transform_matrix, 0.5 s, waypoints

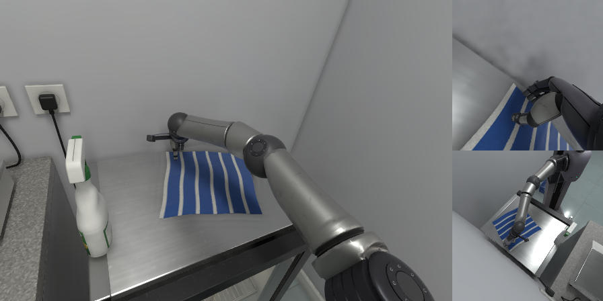R 576 -568 908, 0 0 -100, 45 -89 0, 39, tips 12 13 105, 18 65 105, 3 66 105, -10 66 102. Camera 262 38 1433, 17 -79 -58, -94 -31 15
matrix: 0.894 0.448 -0.005 0.576 0.448 -0.894 -0.003 -0.568 -0.005 0.000 -1.000 0.908; gripper: 0.039; thumb: 0.012 0.013 0.105; index: 0.018 0.065 0.105; middle: 0.003 0.066 0.105; ring: -0.010 0.066 0.102

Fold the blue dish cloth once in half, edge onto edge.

matrix: 0.894 0.449 -0.001 0.576 0.449 -0.894 -0.004 -0.567 -0.003 0.003 -1.000 0.908; gripper: 0.040; middle: 0.003 0.065 0.105; ring: -0.010 0.067 0.102
